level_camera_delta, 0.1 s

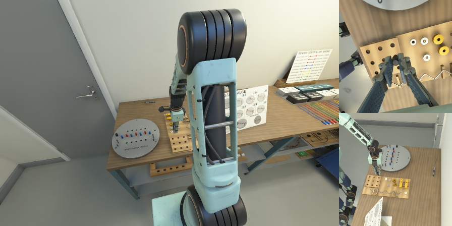R 37 588 466, 1 100 0, -19 1 98, 14. Base. Camera 693, 0 69 72, 100 0 0

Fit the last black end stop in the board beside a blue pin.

R452501522501500501486 B500500500
